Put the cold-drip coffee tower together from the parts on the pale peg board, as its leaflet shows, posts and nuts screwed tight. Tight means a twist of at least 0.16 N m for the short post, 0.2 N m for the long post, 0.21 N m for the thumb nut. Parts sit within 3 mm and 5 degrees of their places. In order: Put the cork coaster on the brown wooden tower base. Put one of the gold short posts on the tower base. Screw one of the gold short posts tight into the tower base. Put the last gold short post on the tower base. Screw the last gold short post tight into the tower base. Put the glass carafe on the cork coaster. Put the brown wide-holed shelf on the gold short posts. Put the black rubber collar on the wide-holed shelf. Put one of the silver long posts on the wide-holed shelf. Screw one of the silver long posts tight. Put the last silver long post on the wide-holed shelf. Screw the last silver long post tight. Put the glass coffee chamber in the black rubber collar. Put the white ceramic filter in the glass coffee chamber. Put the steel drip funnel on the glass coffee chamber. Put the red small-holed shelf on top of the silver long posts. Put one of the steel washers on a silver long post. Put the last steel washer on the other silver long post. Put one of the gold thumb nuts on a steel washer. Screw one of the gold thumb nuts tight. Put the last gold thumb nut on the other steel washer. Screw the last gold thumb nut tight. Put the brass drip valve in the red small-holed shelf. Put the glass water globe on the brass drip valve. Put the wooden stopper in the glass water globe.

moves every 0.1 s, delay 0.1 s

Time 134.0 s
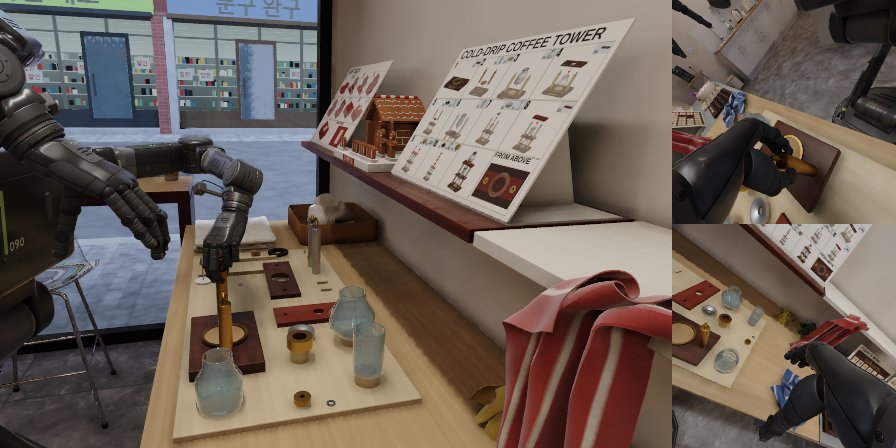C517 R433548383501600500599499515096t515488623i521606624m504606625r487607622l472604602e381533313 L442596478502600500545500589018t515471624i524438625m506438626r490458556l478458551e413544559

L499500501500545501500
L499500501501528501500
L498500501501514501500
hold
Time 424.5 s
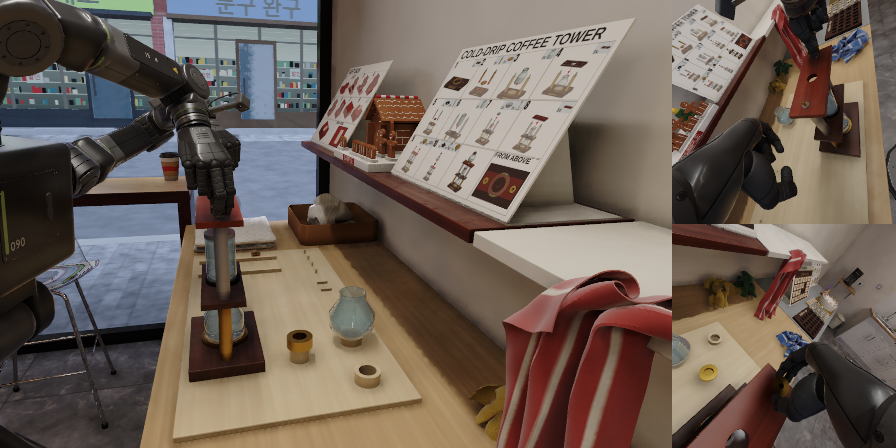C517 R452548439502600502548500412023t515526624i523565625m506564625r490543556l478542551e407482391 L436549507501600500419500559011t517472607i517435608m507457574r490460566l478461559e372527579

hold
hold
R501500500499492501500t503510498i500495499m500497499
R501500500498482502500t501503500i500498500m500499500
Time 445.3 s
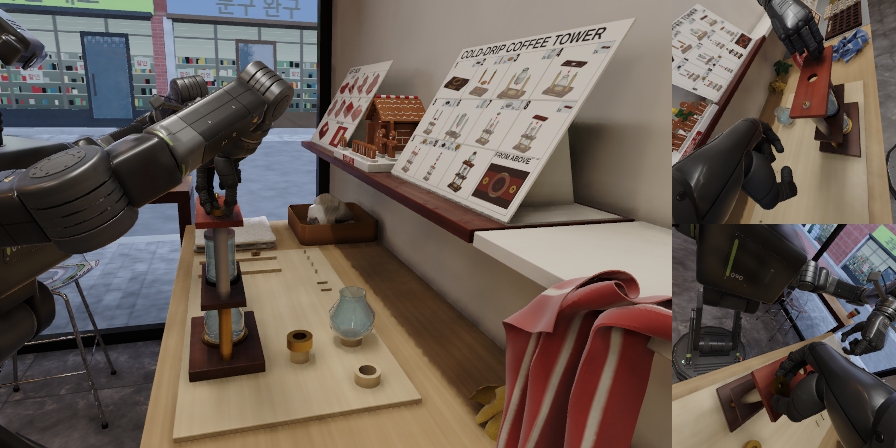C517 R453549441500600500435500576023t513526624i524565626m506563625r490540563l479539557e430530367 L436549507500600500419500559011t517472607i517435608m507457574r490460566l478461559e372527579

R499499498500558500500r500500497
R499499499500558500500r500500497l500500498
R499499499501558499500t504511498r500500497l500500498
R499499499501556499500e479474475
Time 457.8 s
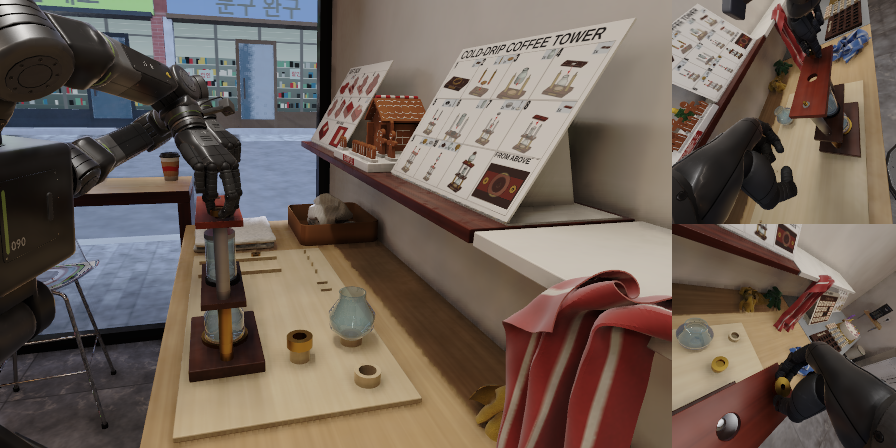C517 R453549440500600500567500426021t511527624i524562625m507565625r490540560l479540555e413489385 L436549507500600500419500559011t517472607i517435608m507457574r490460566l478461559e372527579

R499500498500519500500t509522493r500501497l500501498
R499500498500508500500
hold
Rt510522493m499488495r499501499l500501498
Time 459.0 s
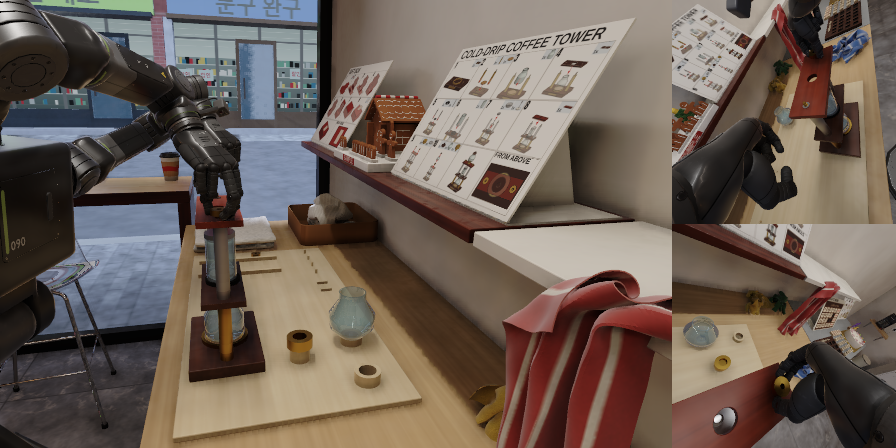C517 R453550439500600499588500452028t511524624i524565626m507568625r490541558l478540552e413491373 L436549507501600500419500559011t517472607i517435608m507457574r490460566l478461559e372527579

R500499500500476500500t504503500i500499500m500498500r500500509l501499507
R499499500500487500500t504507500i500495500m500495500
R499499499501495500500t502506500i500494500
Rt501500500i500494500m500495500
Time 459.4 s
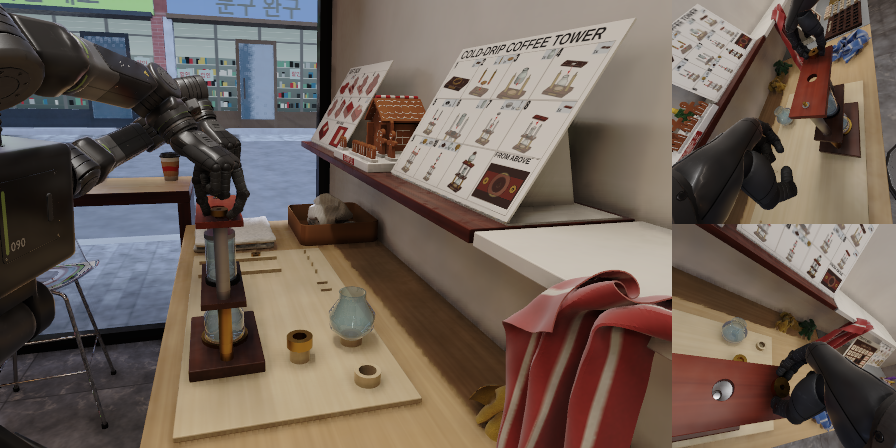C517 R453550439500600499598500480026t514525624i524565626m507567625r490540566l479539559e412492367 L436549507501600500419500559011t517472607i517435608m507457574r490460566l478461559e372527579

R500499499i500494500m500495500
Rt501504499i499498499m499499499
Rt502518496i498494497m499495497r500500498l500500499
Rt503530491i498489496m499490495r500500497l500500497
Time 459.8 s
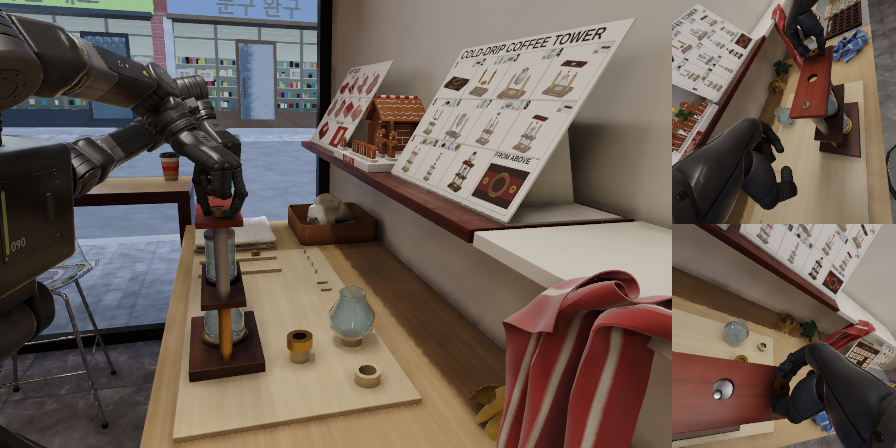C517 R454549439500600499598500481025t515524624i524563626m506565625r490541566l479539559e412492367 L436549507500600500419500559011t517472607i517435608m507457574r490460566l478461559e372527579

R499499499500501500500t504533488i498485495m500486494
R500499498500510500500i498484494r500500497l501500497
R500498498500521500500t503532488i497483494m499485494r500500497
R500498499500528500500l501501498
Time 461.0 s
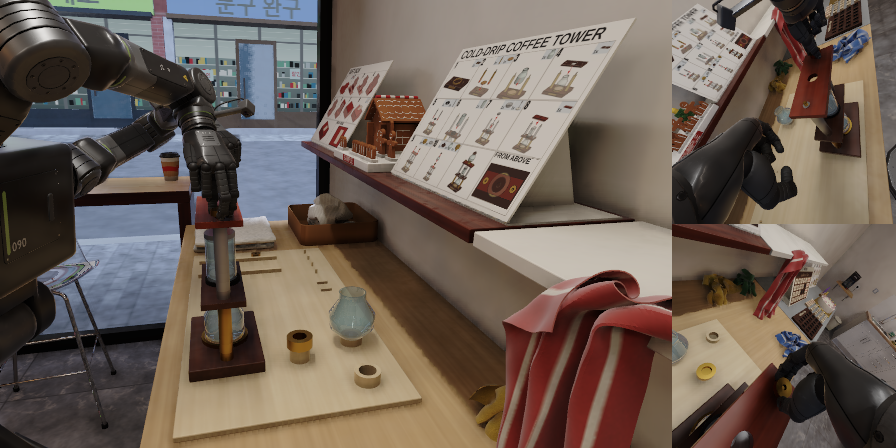C517 R453550440500600499549499413019t505528623i524560625m507565625r490541557l479541552e414489389 L436549507500600500419500559011t517472607i517435608m507457574r490460566l478461559e372527579

hold
R498499498500500500500t517529490i498489496m499485494
R498499498500494500500t507512498i499495499m499494498
R498499498500486500500t499500500i499500500m499500500r500499500
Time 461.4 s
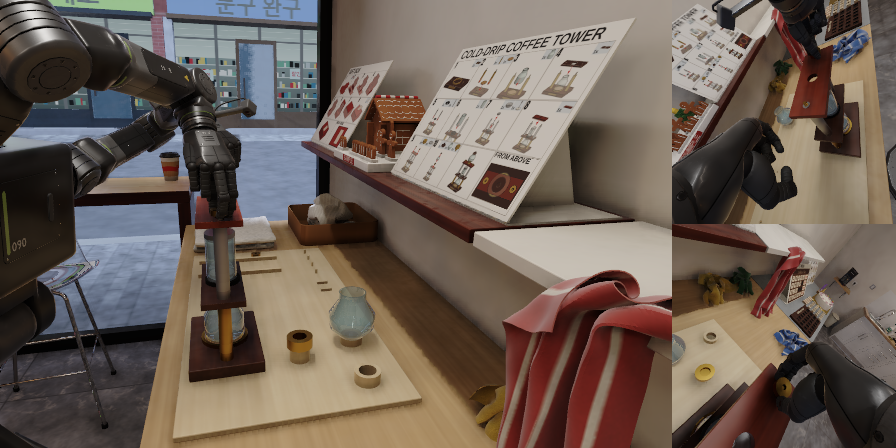C517 R453549440500600499550499413020t507528623i524560625m507565625r490542556l478542551e414489388 L436549507500600500419500559011t517472607i517435608m507457574r490460566l478461559e372527579

R498499498500476501500t499499500i499501500m500501500e497497482
R498499498500466501500t499499500i499502500m500502500
R498499499500461500500t499499500i500502500m501503500
R499499499501460500500t500497499i500504499m500505500r500500501l500499501
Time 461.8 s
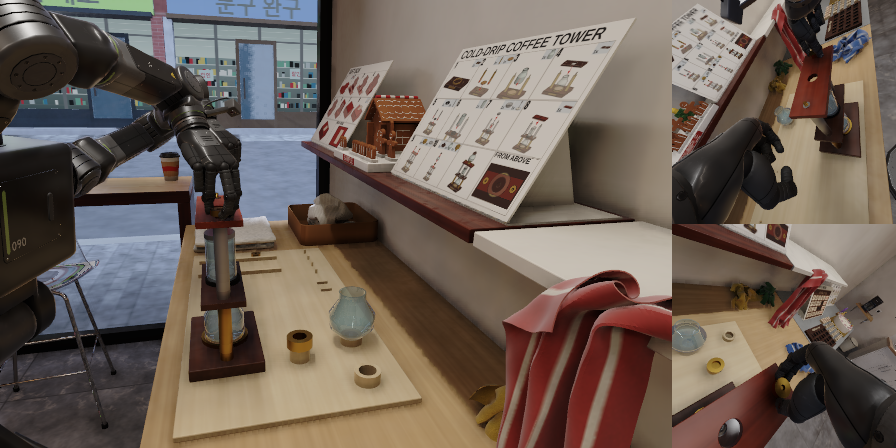C517 R453549439500600499579499439025t506525624i524563626m507567625r490541557l478542551e413490378 L436549507500600500419500559011t517472607i517435608m507457574r490460566l478461559e372527579

R499499499501466500500t505494500i500510499m500507500r500500503e498507468
R499499499500475500500t510504501i500502500m499497500r500499509l501498509
R499498500500486499500t508506501i500497501l501498508
Ri500496500
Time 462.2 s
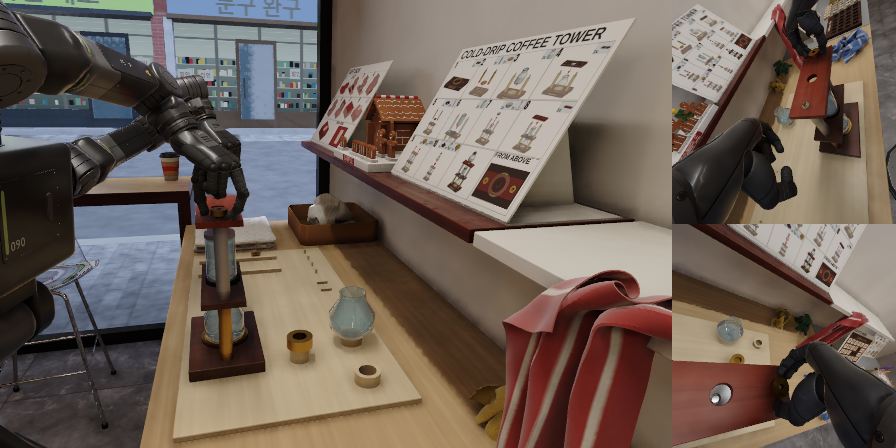C517 R453549439500600499598500478031t512524624i524569625m506569626r491540563l479539556e412492367 L436549507501600500419500559011t517472607i517435608m507457574r490460566l478461559e372527579

R499499500t502501500i500494500m500494500
Ri500494500m500495500
Rm500499500
Rt501513497i499497498m500496498l500500499
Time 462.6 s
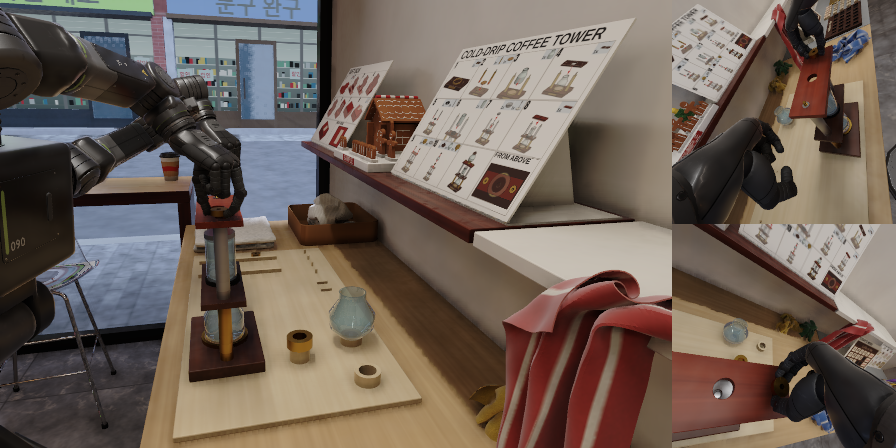C517 R453549439501600499598499480025t514524625i524563626m506564626r491540566l479539560e412492367 L436549507500600500419500559011t517472607i517435608m507457574r490460566l478461559e372527579

Rt503525492i498492496m500491495r500500497l500500498
Rt503527491i498491496m500490495l501500497
R500499499500509500500t503525493i498490497m499489496r500500497
R500499499500521500500t503523493m499489496r500500497l501501497
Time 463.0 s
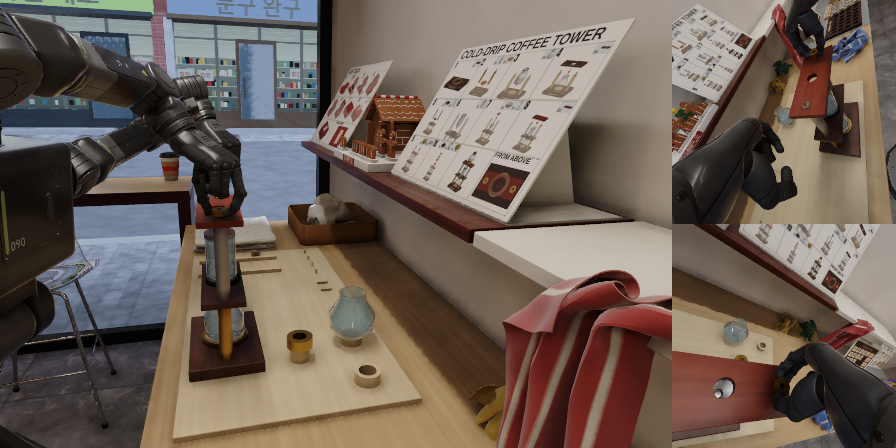C517 R453549439500600499597499475022t513527624i524563625m506564625r491540563l479539557e412492368 L436549507501600500419500559011t517472607i517435608m507457574r490460566l478461559e372527579

R500499499500528500500t504527491i498488496m499487495
R500500498500530500500t507530489i498487495m500485493r500500497l500500498
R500500498500530500500t511532488i497486495m499483492r499500497l500500498e500494529
R500499497500530500500m499482492l500500498
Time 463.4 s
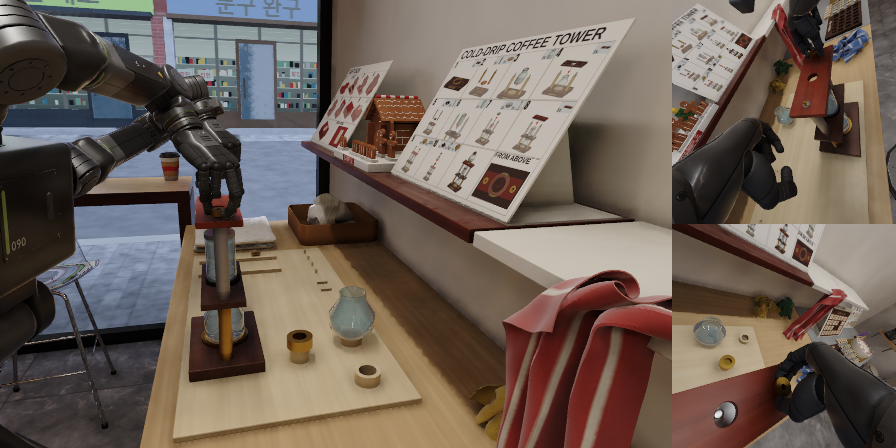C517 R453549440500600499578499438020t506528623i525561624m507565625r490540559l479539554e413489380 L436549507500600500419500559011t517472607i517435608m507457574r490460566l478461559e372527579

R500499498500530500500t516532488r500501498l500501498
R501499500500529500500t517532488m500485494
R501499500500520500500
R500499499500509500500t517533487m498484492r499501499l500501499
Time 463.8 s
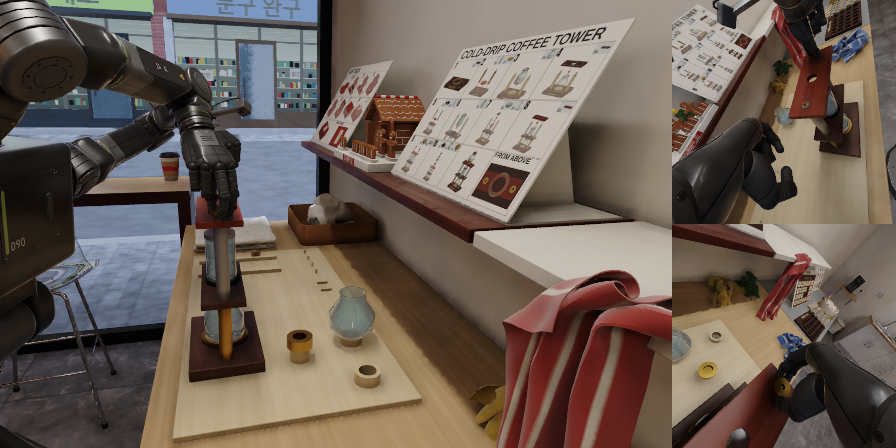C517 R453549440500600499550499413020t507528624i524561625m507564626r491541557l479540552e414490389 L436549507501600500419500559011t517472607i517435608m507457574r490460566l478461559e372527579

hold
Rt519533487m498483492r499501499
Rt516529490i498489496m500485494
R499499498500494500500t507512497i499495498m501494498
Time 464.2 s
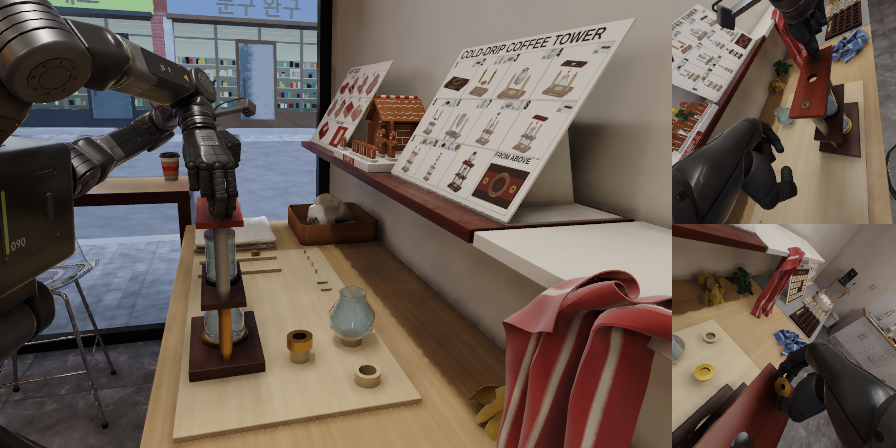C517 R453549439500600499549499413020t509528624i524563625m505563625r490542556l478541551e414490389 L436549507501600500419500559011t517472607i517435608m507457574r490460566l478461559e372527579

R500499499501486500500t498500500i500499500m501502501e496496490
R500499499501476500500t497499500i499500500m500503501
R500499499500466500500t498499500i499500500m500503500
R499500499500461500500t499499499i500501499m500503499
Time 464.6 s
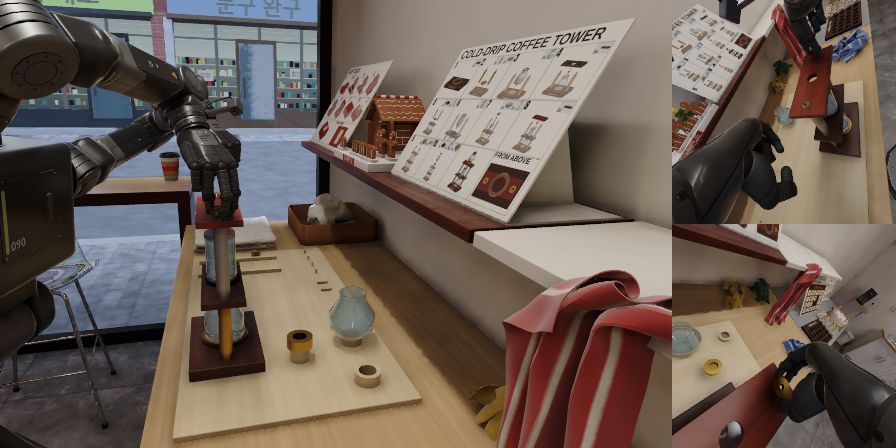C517 R453549439500600499575499434025t507525624i524564625m506566626r490542556l478541551e413489381 L436549507500600500419500559011t517472607i517435608m507457574r490460566l478461559e372527579

R499500499500461500500t500496499i500504499m500505499r500499501l500500501
R500499499500466500500t504493500i500509500m500507500r500500502e499508468
R500498500500476500500t508502501i499501501m500499501r500499509l501498508
R499498500501487500500t507506501i500497501
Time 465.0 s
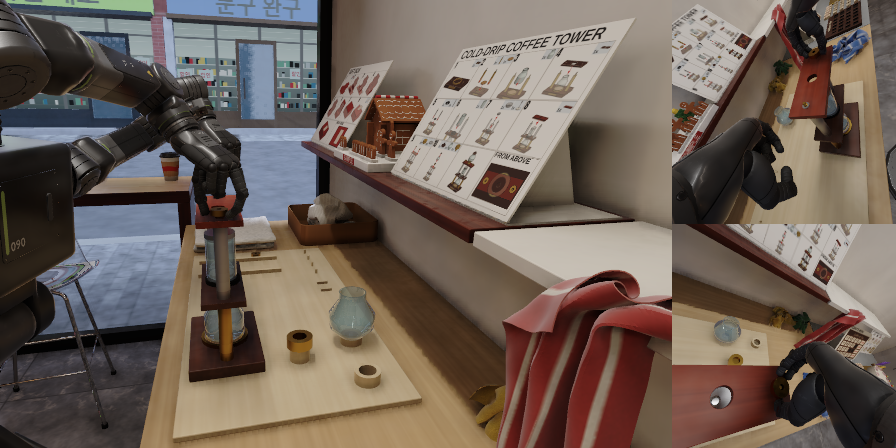C517 R453549439500600499597499476035t511521624i524570625m506571625r490541560l478540554e412492368 L436549507501600500419500559011t517472607i517435608m507457574r490460566l478461559e372527579

R499499500501495500500m500495500
Rt502501500i500494500m500494500r500500502
Ri500494500m500494500
Ri500494500m500494500
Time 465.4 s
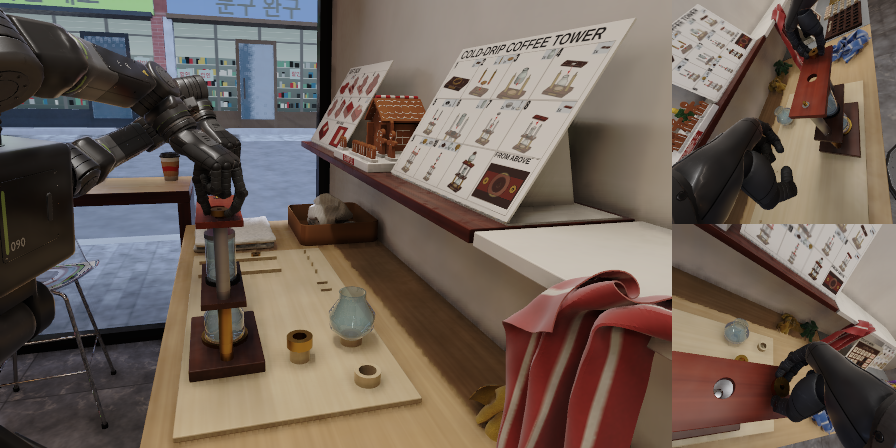C517 R453549440500600499598500481025t514524625i524563626m506564626r490540566l479539559e412493367 L436549507501600500419500559011t517472607i517435608m507457574r490460566l478461559e372527579

Rt501511498i499496499m500496498
Rt502524493i498492496m500492495r500500497l500500498
R498500499500501500500t504535487i497486494m500487493
R499499499500510500500m500486493r500500497l501500497
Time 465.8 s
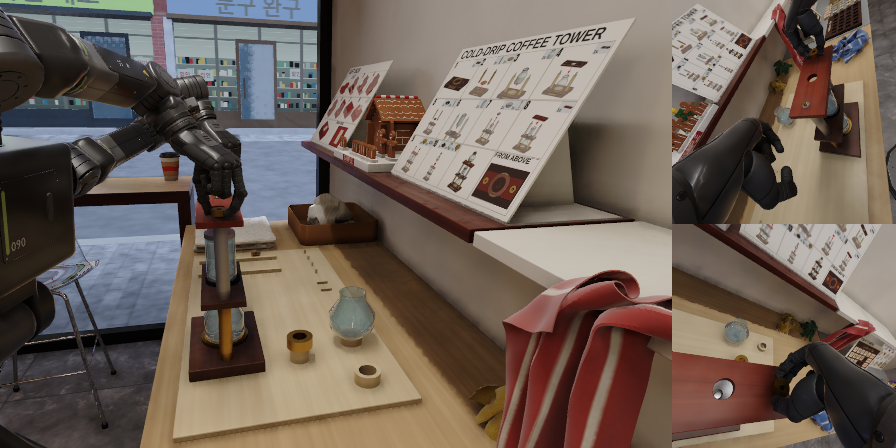C517 R453549440500600499598500480021t514527624i524562625m506564625r490540564l479539558e413493367 L436549507500600500419500559011t517472607i517435608m507457574r490460566l478461559e372527579

R500499499500521500500i497484494m499485493r500500497
R500499499500528500500l501501498e499490529
R500499499500530500500t508532488m499484493r500500497l500500498
R499499498500530500500t511532488i498486495l500500498
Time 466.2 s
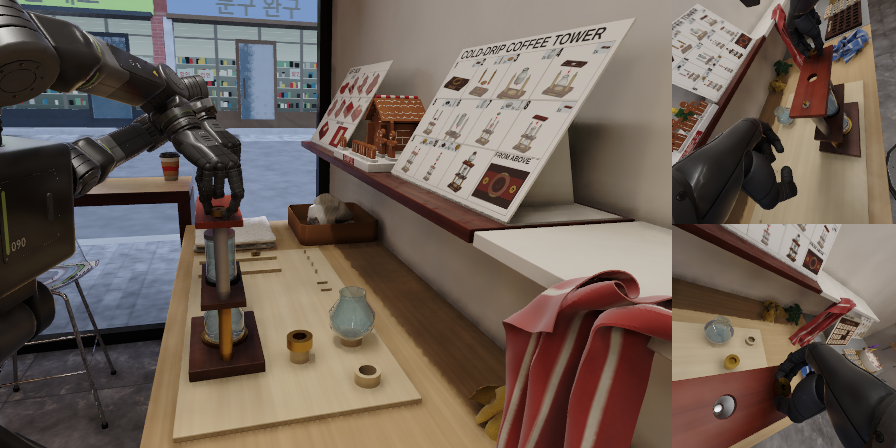C517 R453549440500600499585500447020t507527623i524560625m506565625r490540561l479540555e413490377 L436549507500600500419500559011t517472607i517435608m507457574r490460566l478461559e372527579

R499499497500530500500t514532488r500501497l500500498
R499500496499531500500i498489496m498481492r500501497l500501498
R498500496499530500500e501499527
R497499496500520501500t505530488i498495498m498480491r500501498l500501498
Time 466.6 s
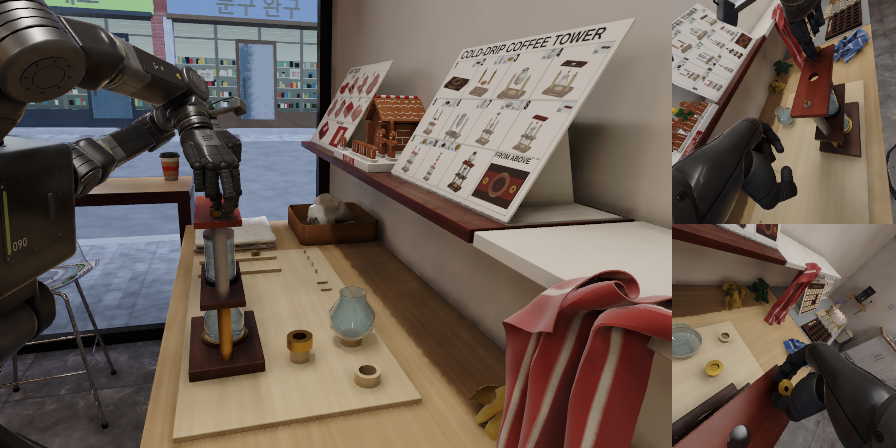C517 R454549440500600499554499416000t521542620i523552622m505561624r490541557l478540553e413489388 L436549507500600500419500559011t517472607i517435608m507457574r490460566l478461559e372527579

R496499499501508501500t497518492i498492497m500485494
Rr500501499l500501499
Ri498487495m501486494r500502499
R496499504500499500500t499513494i498486495r500501500
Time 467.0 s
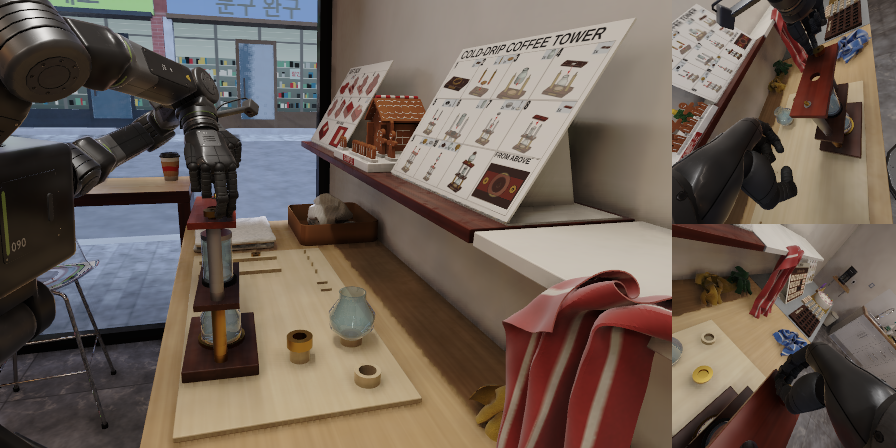C517 R454549438500600499547499412000t519548619i523556624m506559624r490542556l478542551e413489389 L436549506500600500419500559011t517472607i517435608m507457574r490460566l478461559e372527579

R495499503500493500500t498507497i499491497m500490495r500500501l500500501
R495499502500485500500t497490503i500504500m499502499r500497503l500500503
R495500501501474501500t496475506i500515501m499512501r500498505l500499505
R495500501501465501500t496472506i500516501m500514501r500499505l501498506
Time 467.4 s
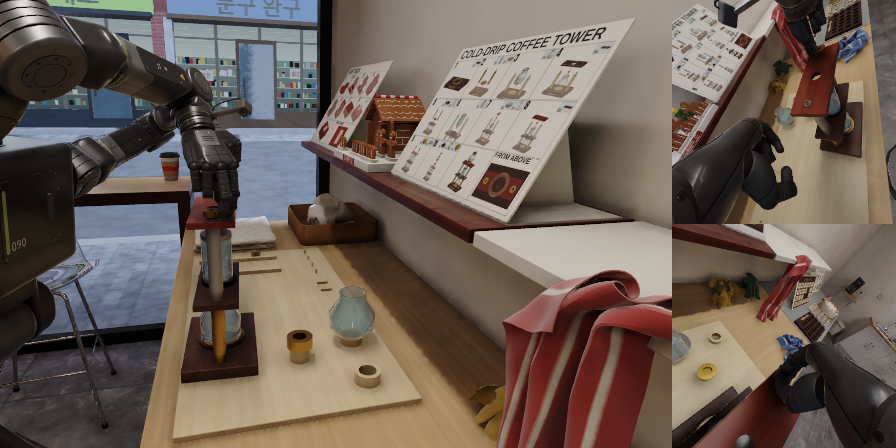C517 R454549439500600499564499423002t520545619i523561625m507563624r490540559l478541554e413489385 L436549507500600500419500559011t517472607i517435608m507457574r490460566l478461559e371527579

R496500499500460501500t494470505m500512501r500500503l501498505e498503465
R498499498500458500500t495481501m500504500r500500502e498506463
R500499499501466500500t499496500r500500502
R500499500501475500500t500509500i500497500m500499500r500500504l500500501
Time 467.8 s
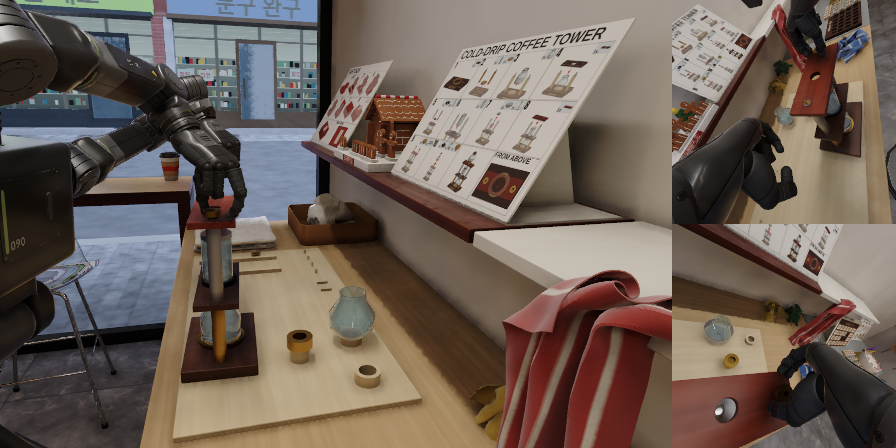C517 R453549439500600499595500468043t514515625i524573626m507573625r490540563l479539559e413491370 L436549507501600500419500559011t517472607i517435608m507457574r490460566l478461559e372527579

R500499500500486499500t501510500i500494500m500495500
Rt500503500i500494500
Ri500494500m500495500
Ri500494500m500495500
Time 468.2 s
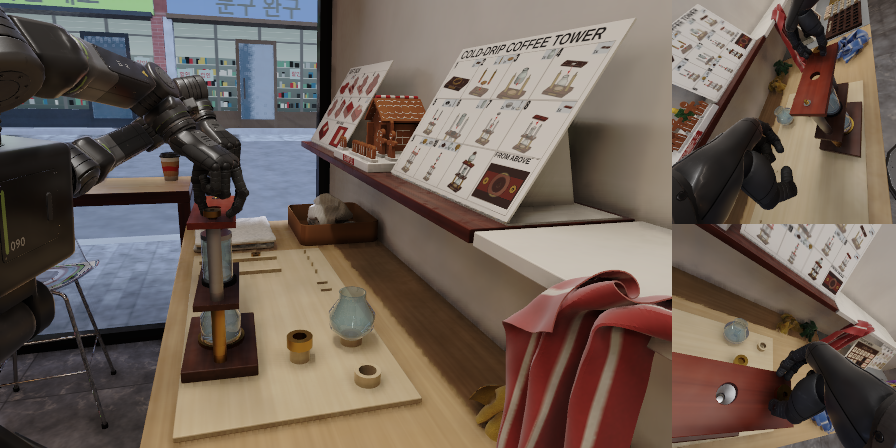C517 R453549440501600499598499481033t515519625i524566626m507568625r490540566l478539560e413493367 L436549507501600500419500559011t517472607i517435608m507457574r490460566l478461559e372527579

Ri500494499m500495500
Ri500494499m500495500
Ri500495500m500495500
Rm500495500
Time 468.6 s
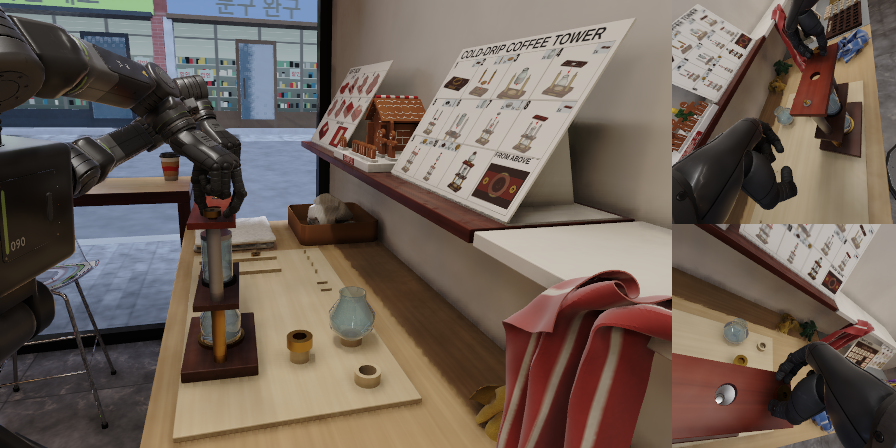C517 R453549439501600499598499480027t515518625i524559625m507562625r490540566l478539560e413493367 L436549507501600500419500559011t517472607i517435608m507457574r490460566l478461559e372527579

Ri500496500m500495500
Ri500495500m500495500
Ri500495500m500495500
Rt500506499m500499500
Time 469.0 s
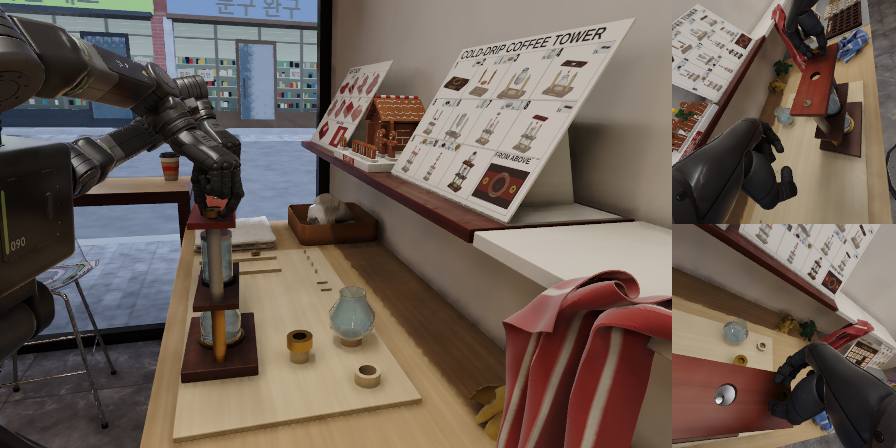C517 R453549439501600499598499480022t515518625i524553626m507557626r490540566l478539560e413493367 L436549507501600500419500559011t517472607i517435608m507457574r490460566l478461559e372527579

R500500499500509501500t500514498i499498499m499497498r500500499l501500499
R500500499501521501500t501522495i498495497m499493496r500500497l501500497
R500499499500528500500t502528493i498492496m499489494e499490528
R500499498500530499500t502525493m499487494r500500497l501500497
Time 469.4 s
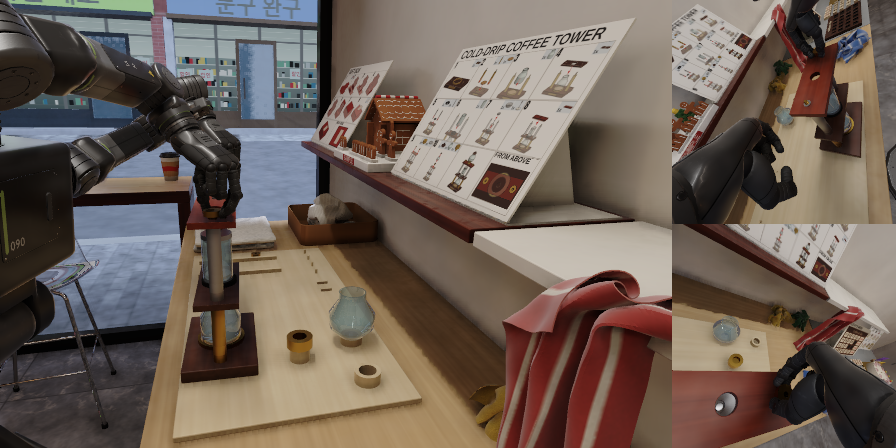C517 R453549440500600499590500456010t518527624i522547623m507558626r490540564l479539557e413491374 L436549507500600500419500559011t517472607i517435608m507457574r490460566l478461559e372527579

R499499497500530500500t498519494i499495498m499484492r500500497l500500498
R498499497500530500500t498515495i499496499m499486494r500500497l500500498
R496499498500529500500r500500497l500500498
R495499500500528500500t499513496i498493498m497489496r500500497l500501498e501499527
